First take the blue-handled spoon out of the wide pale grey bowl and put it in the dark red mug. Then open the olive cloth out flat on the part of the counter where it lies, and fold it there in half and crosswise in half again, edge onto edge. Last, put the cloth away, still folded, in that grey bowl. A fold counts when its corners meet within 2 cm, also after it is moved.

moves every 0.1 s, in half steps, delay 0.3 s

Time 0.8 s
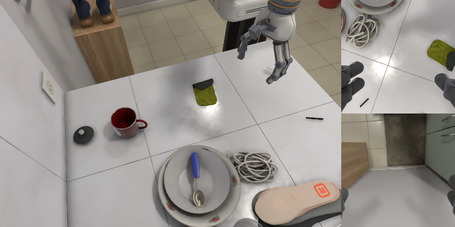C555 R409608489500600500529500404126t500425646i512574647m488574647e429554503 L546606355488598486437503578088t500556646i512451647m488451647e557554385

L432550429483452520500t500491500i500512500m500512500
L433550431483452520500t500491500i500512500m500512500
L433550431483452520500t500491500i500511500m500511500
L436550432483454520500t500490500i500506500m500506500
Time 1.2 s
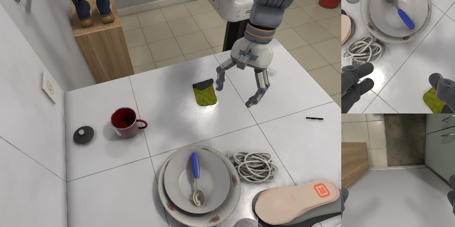C555 R409608489500600500529500404126t500425646i512574647m488574647e429554503 L532616340482594470414500552066t500547646i512464647m488464647e547565381

L438548435484456517500t500489500i500504500m500504500
L440546439484458517500i500501500m500501500
L451536449487466514500t500494498i500506498m500506498
L468524464491476509500t500495500i500501500m500501500
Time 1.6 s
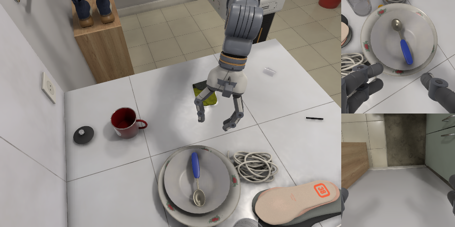C555 R409608489500600500529500404126t500425646i512574647m488574647e429554503 L518626326483588455403492521044t500535646i512474647m488474647e535576376

L484514481496486505500t500494499i500504499m500504499
Lt500489497i500507498m500507498
L501502497498500501500t500499500i500498500m500498500
hold
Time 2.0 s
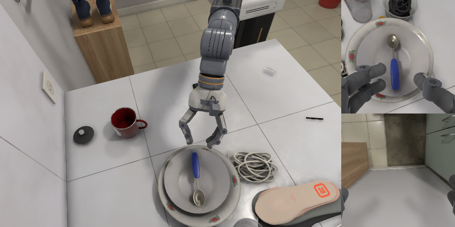C555 R409608489500600500529500404126t500425646i512574647m488574647e429554503 L511631318486583446401486503034t500527645i512476646m488476646e527583373

Lt500504502i500495502m500495502
L500516496t500504501i500495501m500495501
L498538492i500497500m500497500
L495564485
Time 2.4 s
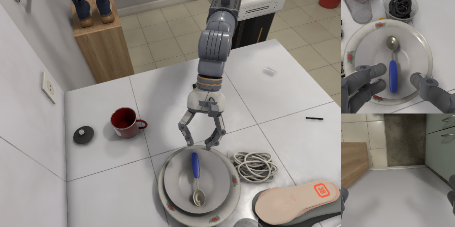C555 R409608489500600500529500404126t500425646i512574647m488574647e429554503 L510631318486583446401486503033t500526645i512476646m488476646e527583374

L493584481501502502500
L490590480
L493586481
L495572487
